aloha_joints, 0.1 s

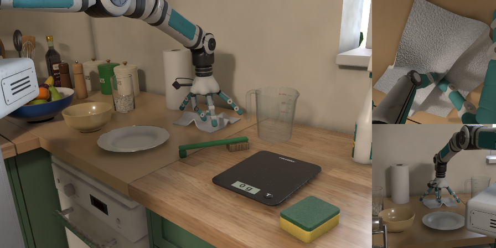R joints 39 82 35 0 61 23, 633 -465 21, 1 -1 -100, 47 -88 2, 75, tips 0 -7 146, 112 -37 129, 7 10 148, -69 95 129, -112 -36 130. Torso joints 863. Camera -507 -408 390, 95 1 -32, -1 -100 -5
[0.682, 1.439, 0.618, -0.003, 1.063, 0.403, 0.48, 0.000, -0.007, 0.146, 0.112, -0.037, 0.129, 0.007, 0.010, 0.148, -0.069, 0.095, 0.129, -0.112, -0.036, 0.130, 0.863]

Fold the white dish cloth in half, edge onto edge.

[0.682, 1.371, 0.683, -0.004, 1.069, 0.402, 0.38, 0.000, -0.004, 0.144, 0.111, -0.036, 0.130, 0.002, 0.004, 0.144, -0.069, 0.095, 0.130, -0.111, -0.036, 0.130, 0.863]
